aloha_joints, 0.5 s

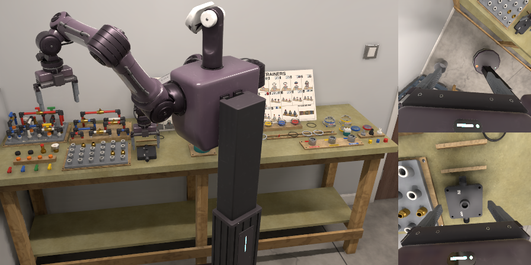R joints 85 -6 -125 54 -58 15 6, 537 14 50, 0 0 -100, -49 -87 0, 110. L joints 17 146 -11 107 -84 54 96, 314 467 496, 0 0 -100, 0 -100 0, 110. Torso joints 861. Base. Camera -944 857 1064, 68 -55 -49, -62 -78 0
[0.296, 2.548, -0.195, 1.874, -1.460, 0.946, 1.674, 1.00, 1.481, -0.104, -2.183, 0.948, -1.013, 0.257, 0.097, 1.00, 0.861, 0.000, 0.000, 0.000]

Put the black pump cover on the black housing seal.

[0.295, 2.549, -0.195, 1.873, -1.461, 0.947, 1.673, 1.00, 1.469, -0.109, -2.186, 0.938, -1.008, 0.252, 0.095, 1.00, 0.860, 0.000, 0.000, 0.000]
